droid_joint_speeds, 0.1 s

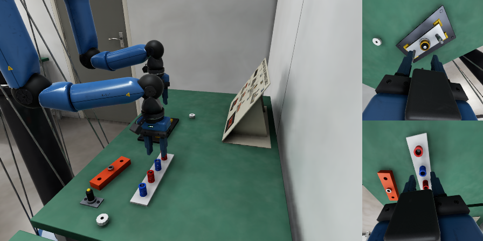R joints -9 -2 97 0 -95 -68, 421 -160 83, 0 0 -100, 98 -22 0, 40. L joints -16 -6 110 0 -105 -44, 386 129 136, 0 0 -100, -86 -51 0, 50. Torso joints 815. Base. Camera 556 -762 512, -7 88 -46, 100 7 -3

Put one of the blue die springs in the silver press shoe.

[0.00, 0.00, -0.01, 0.00, 0.00, 0.00, 0.58, 0.12, 0.03, -0.03, 0.01, 0.00, 0.23, 0.47, 0.000, 0.000, 0.000, 0.00]
